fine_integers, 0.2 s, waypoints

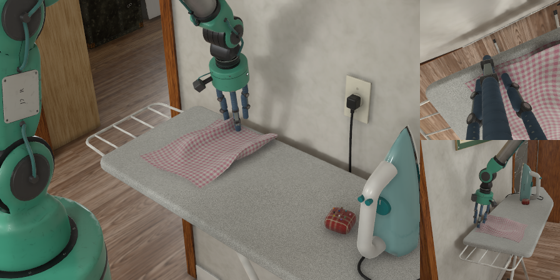R 755 121 904, 19 7 -98, 31 -95 -1, 45. Camera -362 -940 1845, 58 61 -55, 70 -71 -6
75533,12136,90403,-30531,-4795,-3043,4536

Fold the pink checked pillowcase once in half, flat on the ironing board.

75244,11766,94213,-30449,-4781,-3081,4538
